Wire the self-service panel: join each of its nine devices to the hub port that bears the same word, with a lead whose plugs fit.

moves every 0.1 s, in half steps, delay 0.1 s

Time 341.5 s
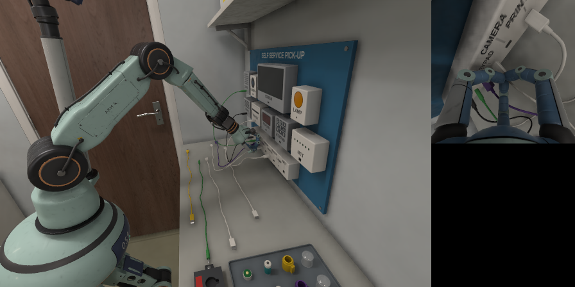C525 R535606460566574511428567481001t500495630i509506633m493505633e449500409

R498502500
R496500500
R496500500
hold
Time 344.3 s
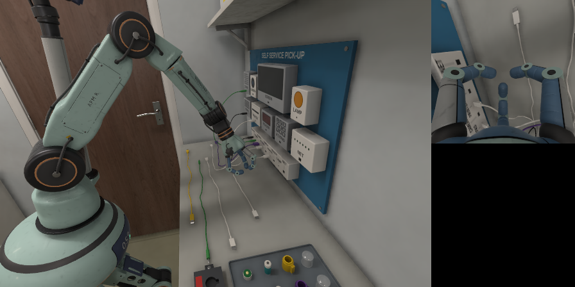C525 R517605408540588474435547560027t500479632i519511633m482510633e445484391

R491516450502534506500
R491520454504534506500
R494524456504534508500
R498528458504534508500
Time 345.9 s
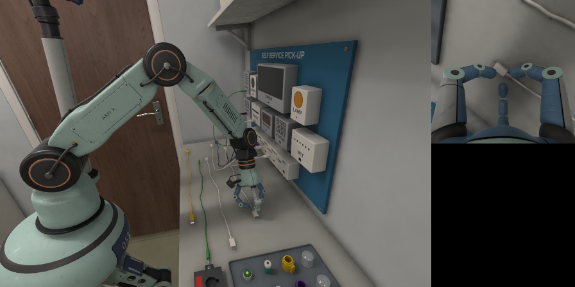C525 R519628386506593464483537591027t500479632i519511633m482510633e463503388

R504516504
R502512502
R500510500
R500508500
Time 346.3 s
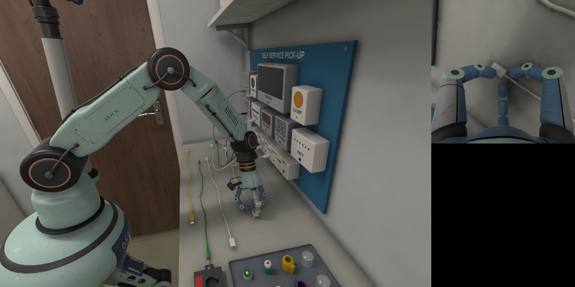C525 R519631386507593463485537592027t500479632i519511633m482510633e465506389

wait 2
R500500500
hold
Rt500506500i496498500m505497500
R500502500
R500504500t500505500i496498500m505497500
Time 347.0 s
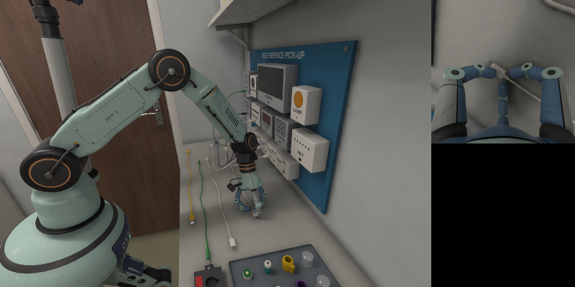C525 R520632386507593463485537592021t500482633i517510633m484509633e465506389

R500504500t500504500i496498500m505497500
R500506500i496498500m505498500
Rt500503500i496498500m505497500
R500508500t500503501i496497500m505497500
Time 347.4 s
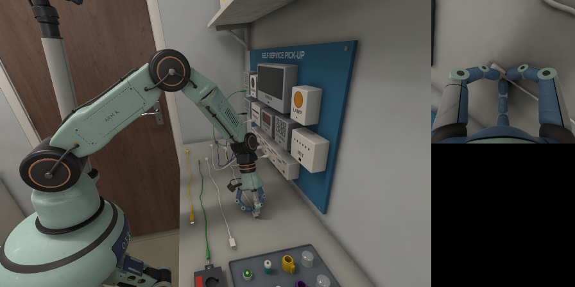C525 R520632386507593463485537592011t500486632i512507633m490506633e465506389

Rt500503501i496497500m500500499
Rt500503501i500500499m500500499
Rt500504501
Ri500500499
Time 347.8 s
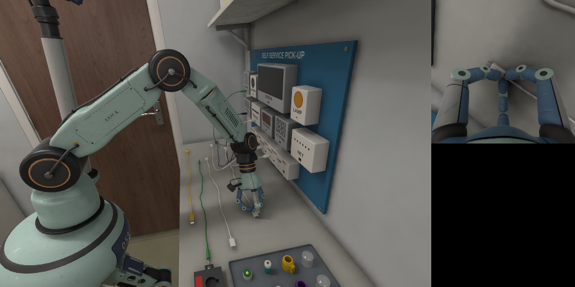C525 R520632386507593463485537591009t500488632i512507633m490506633e465506389

Rt500503501
Rt500503501
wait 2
R500506500496500500500t500502502
R500504502492500500500t500502502
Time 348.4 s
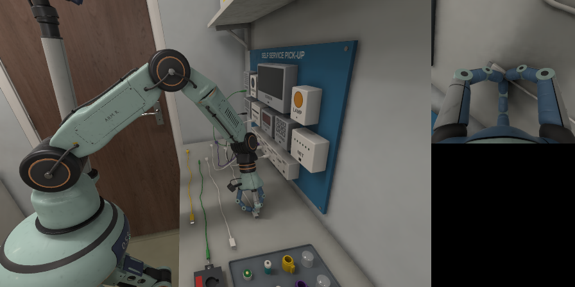C525 R520632386507593463485538591007t500491631i512507633m490506633e465506389

R498500502486500500500t500502502
R498498502482502498500t500503501
R500494504478502496500t500499500i499499499m502499499
R500488504476500496500t500502498i495497497m505497497
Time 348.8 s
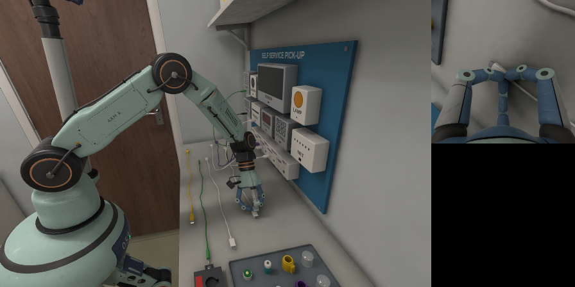C525 R519631386508587451486550586005t500493633i511506633m490506633e465509393

R500484504474500496500m505497497
R500482504476500496500t500503501i497498501m504498501
R500482502484500496500i497499502m504498501
R500484500492500498500i497498501m504497500
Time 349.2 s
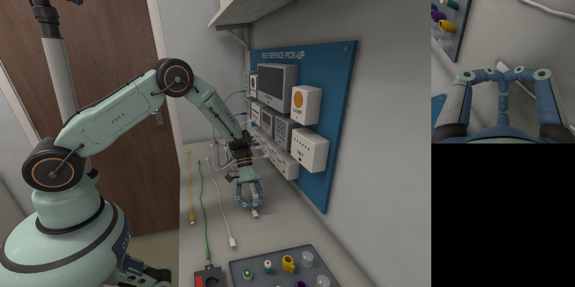C525 R520627387511578438488563577000t500494634i508505633m493505634e464511398

Rm502498498
Rt500505497i496498497m505496496
Rt500505496i495497496m506496495
hold
R498500500502500500500
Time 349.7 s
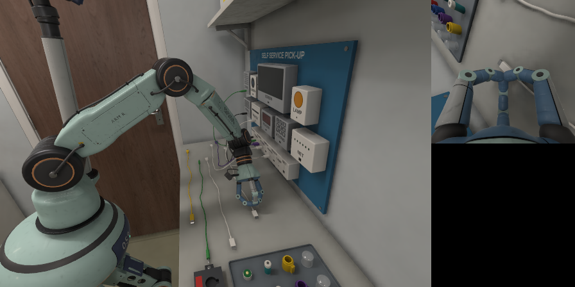C525 R520626387511577437488564576000t500494634i507504633m494504634e464511398

R500504500512500502500t500500498i500499498m501499497
R500510500522500504500t500490500i506503499m494503498
R500512498528500506500t500487500i511506500m489506499
R500512498530498506500t500487500m489506500
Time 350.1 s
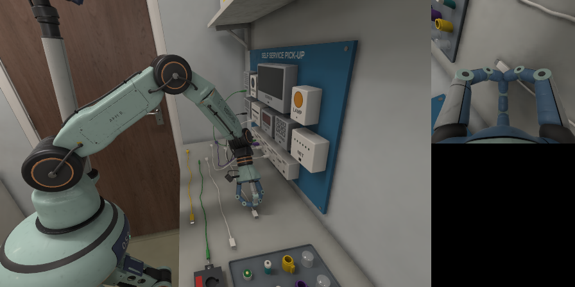C525 R519628387508585448486553584011t500486633i512507632m489507632e464508394

R502510498528498504500
R500510498526500504500
R500512498518500502500
R500512498
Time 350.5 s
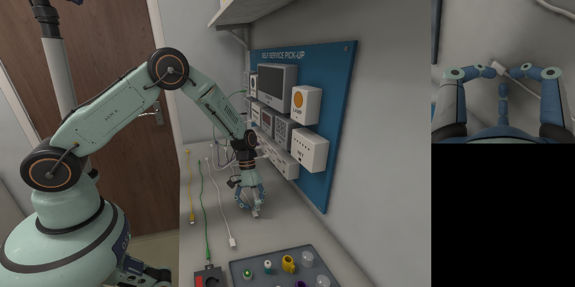C525 R519630387506593464484536592026t500479633i518510633m481511633e464505388

R498512500
R500508502
R500504500
hold
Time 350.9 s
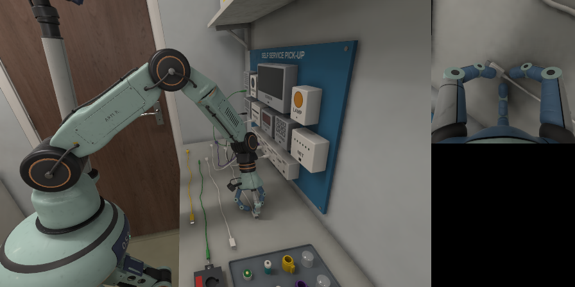C525 R519632387506593465484536592026t500478633i518510633m481511632e465506389

hold
Ri501501500
Rt500506500i496498500m504498500
R500502500
R500504500i496498500m504498500
R500506500t500504500i496498500m504498500
R500508500i496498500m504498500
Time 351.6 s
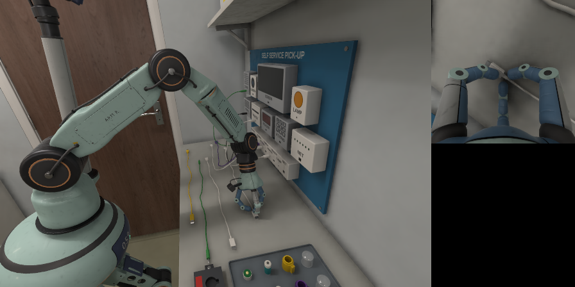C525 R519632387506593465484536592017t500484632i514508632m485509632e465506389

R498508500i496498500m504498500
R498510500t500503501i496497500m504497500
Ri496497500m504497500
Ri496497500m504497500
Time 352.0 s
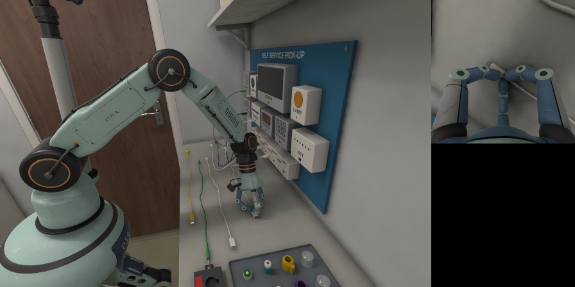C525 R519632387506593465484536592008t500486631i510506633m490506633e465506389

Rt500503502i500500499m500500499
Rt500503501i500500499m500500499
hold
Rt500502502
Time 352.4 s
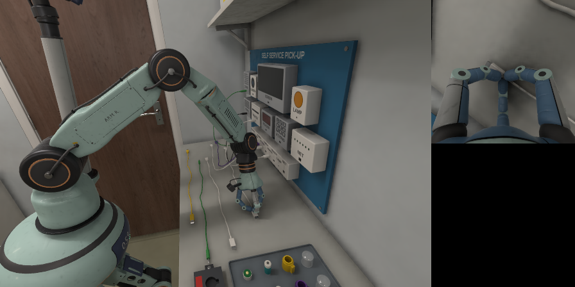C525 R519632387506593465484536592006t500489630i509506633m490505633e465506389

Rt500502502
hold
Rt500497502
Rt500499501i497498498m504498498
Ri496497497m504498497
R500504500496500500500
R500502500492500500500
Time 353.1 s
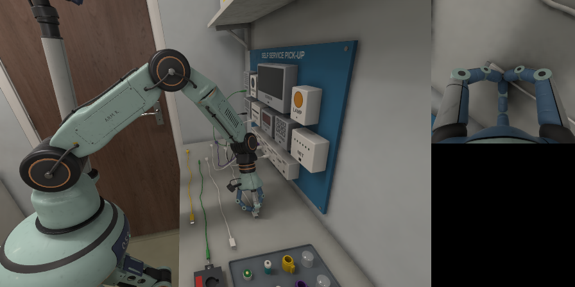C525 R519633387506593464484536592005t500489629i509505632m490505632e465506389

R500498500488500498500
R500494502482500498500
R498490504478502496500
R498488504476502496500t500501500
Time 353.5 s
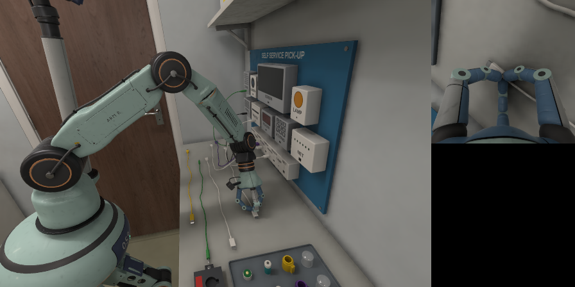C525 R519632387507590456485544588005t500488631i509504632m491504632e465508392

R500484504474500496500m504499498
R502482504476500496500
R500482502484500498500
R500484502492500498500i496499498
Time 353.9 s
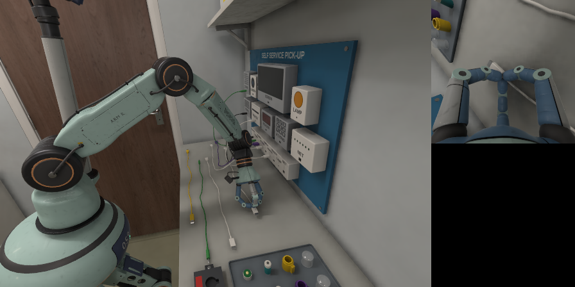C525 R519628387510579440487561578004t500489631i509504632m491504632e464511398

hold
R500498500
hold
hold
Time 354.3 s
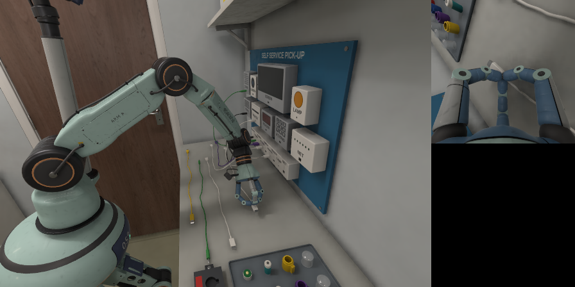C525 R519626387510578438487563577004t500489631i509504632m491504632e464511398

R494488502500492502500i495498497m505498497
R486476508500484504500t500501499
R482466516502476504500
R482460522504470504500
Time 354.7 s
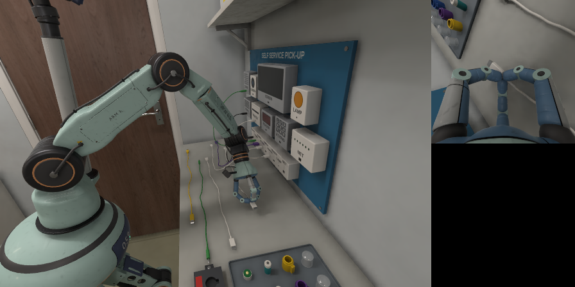C525 R517621389516578440478562575003t500490630i508503632m491503632e460505398

R484460526504468504500t500501500
R488464528504468504500
R490466532504466504500
R490466536504466502500
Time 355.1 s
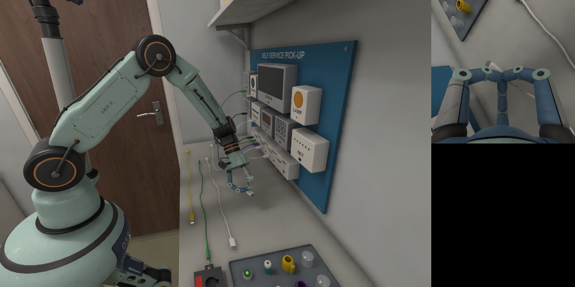C525 R514613396528581448457559569003t500490630i508503632m491503632e453494397

R488466542504466502500
R488466544504468502500
R489466546504468500500
R487468546504466500500
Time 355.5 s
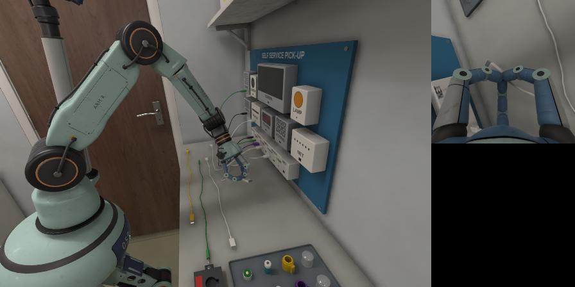C525 R512606406539582459441557557002t500490630i508503632m491503632e445487396

R485470546504466500500
R487472546504466500500
R489474548502466500500
R493478546502466500500
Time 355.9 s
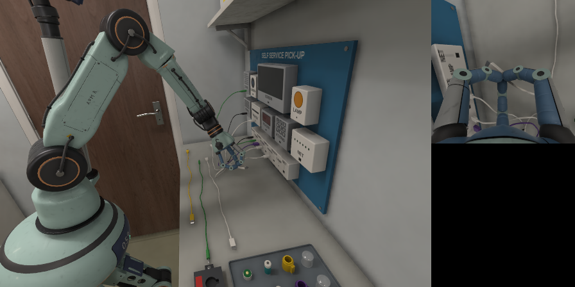C525 R509599416548583472428556541002t500490630i508503632m491503632e438481395

R496484544502466500500
R502490540502466500500
R512500540500466500500
R522504544500466500500
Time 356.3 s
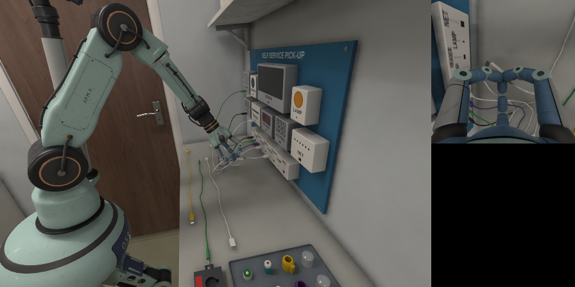C525 R510597426554583486420556521002t500490630i508503632m491503632e436479394

R529508550502468498500
R533512552502466498500
R535514552500466496500
R541516554500466496500
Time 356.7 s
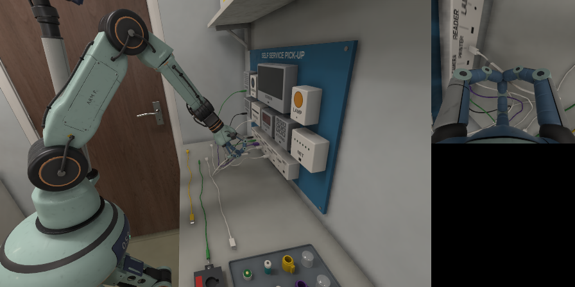C525 R516600438557582500418557500002t500490630i508503632m491503632e440483397

R555522549498470496500
R566524541496478494500
R562522527498490496500
R546518513502500500500
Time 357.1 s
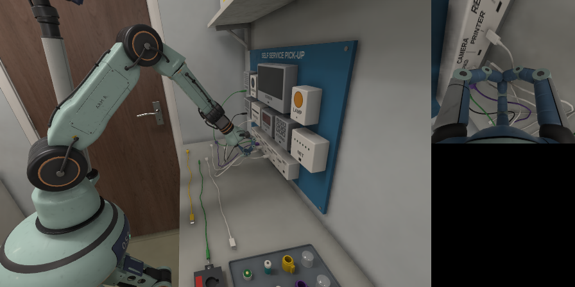C525 R529605447558581508420558485002t500490630i508503632m491503632e447492402

R526510504504504500500
hold
hold
hold
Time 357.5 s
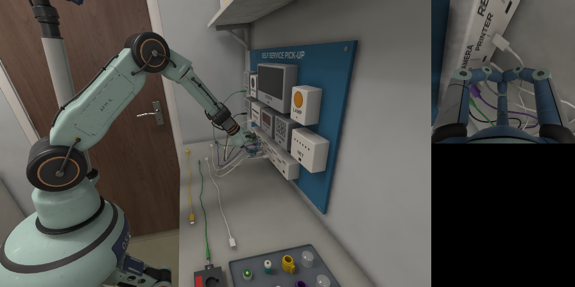C525 R532606448558581508420559488002t500490630i508503632m491503632e449494402

R504500500500500502500
R508502500500500506500
R508504500502500508500
R510502500502502508500
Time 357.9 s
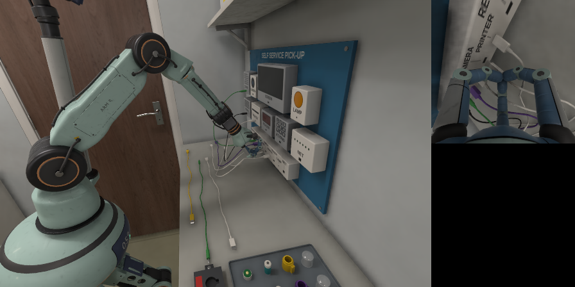C525 R533606448555583508418556488002t500490630i508503632m491503632e450495402

R510500500502502506500
R508502502502500506500
hold
R502500500
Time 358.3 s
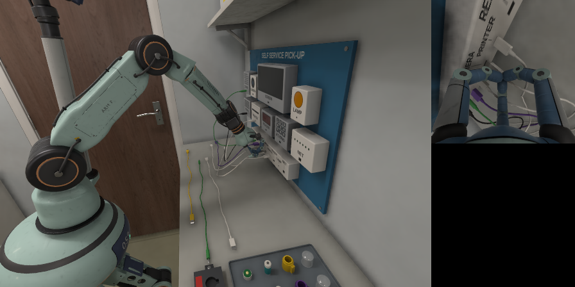C525 R535607448551585509415552489002t500491630i508503632m491503632e451496402

hold
hold
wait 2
R498502502
hold
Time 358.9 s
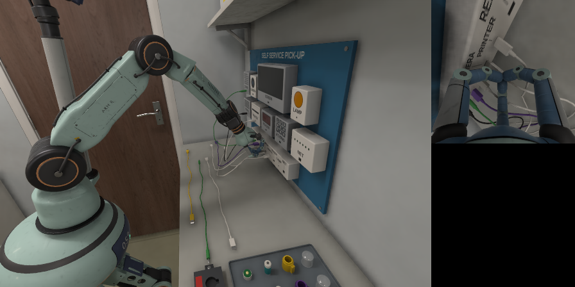C525 R535607448552585509415552489002t500490630i508503632m491503632e451496402

hold
hold
R500500502
R500502504
hold
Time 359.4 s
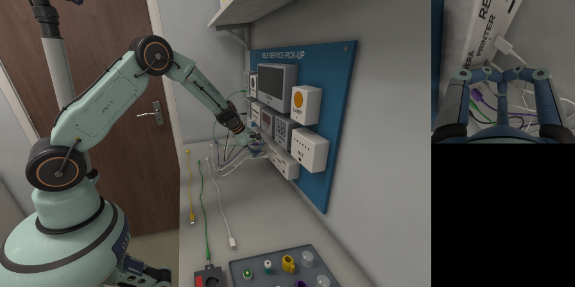C525 R535607449552585509415552489002t500491630i508503632m491503632e451496402

hold
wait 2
R500498498
hold
hold
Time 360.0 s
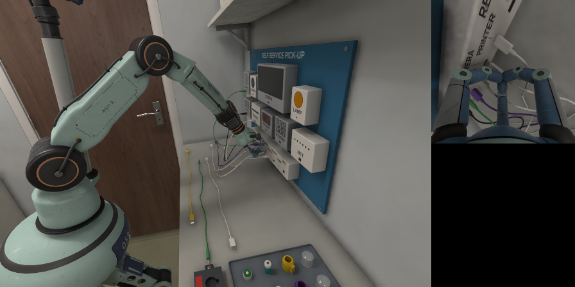C525 R534607449552585509415552489002t500491630i508503632m491503632e451496402

R500500498
hold
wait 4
R502500500
R504500500
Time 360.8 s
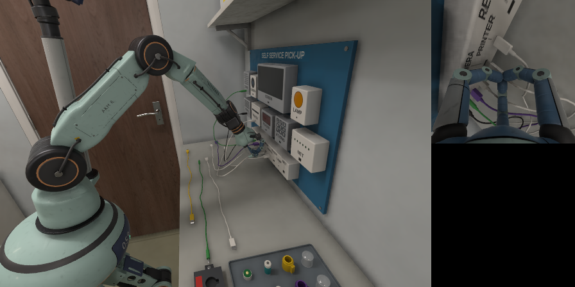C525 R535607449552585509415552489002t500491630i508503632m491503632e451496402

R504500500
R504500500t500500501
hold
R504502500
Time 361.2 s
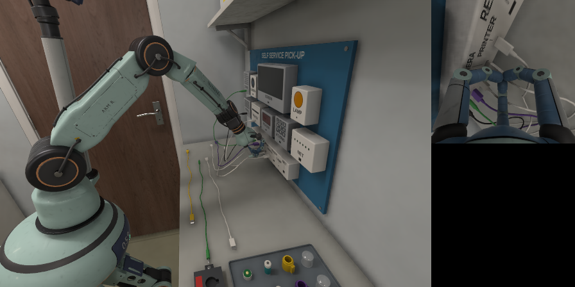C525 R535607449552585509415552489002t500491630i508504632m491504632e452497402

Ri495498497m505498497
hold
hold
R502500500500500496500t500501501i494497496m506497496
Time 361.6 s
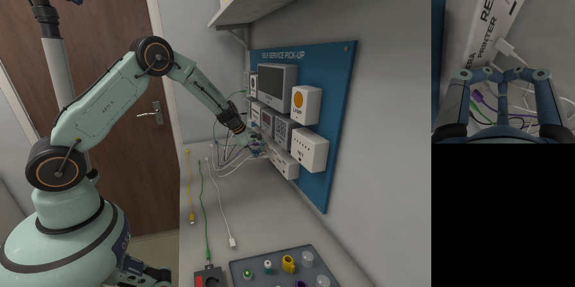C525 R535607449552585509415552489002t500491630i508504633m491504632e452497402

R504498500502500490500t500503499i491496494m509496494
R504498500502500488500i490495493m510495493
R504498502502500488500t500503499
R504500502502500488500
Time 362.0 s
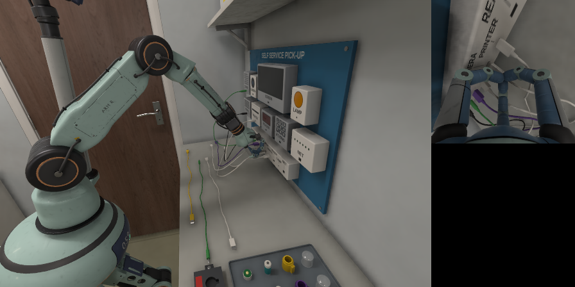C525 R536607448557582510419558490001t500493630i508504633m492505632e451496402

R504498502502500490500
R506498502502500490500m510494493
R506498502502500488500
R506500500502500488500i489494493
